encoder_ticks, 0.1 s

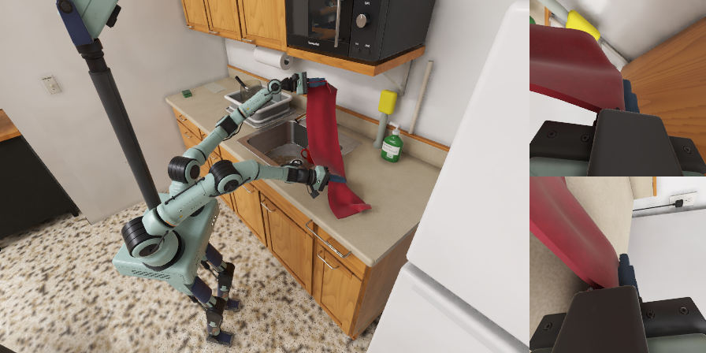R joints -42 73 -8 61 -121 34 34, 628 231 969, 93 20 -30, 30 6 95, 7. L joints 74 67 124 60 92 -33 -76, 542 630 1242, 99 16 0, -8 49 87, 8. Torso joints 337. Camera 510 -637 1706, -18 76 -63, 98 15 -10
1572,2876,1953,2737,671,2434,2432,7,2890,2806,3455,2727,3092,1676,1187,8,337

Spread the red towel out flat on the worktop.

1554,2916,1973,2687,774,2434,2334,0,2868,2817,3470,2677,3120,1666,1117,0,337
